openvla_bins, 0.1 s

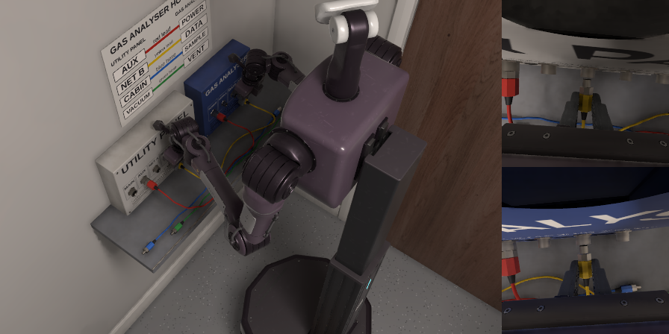R -24 -234 1919, -20 45 87, 59 -65 47, 17. L -230 -11 1754, -20 45 87, 60 -65 47, 17. Base. Camera 1531, 1 -58 -81

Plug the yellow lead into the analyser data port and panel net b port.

128 127 128 128 128 128 0 127 128 129 128 128 128 0 128 128 128
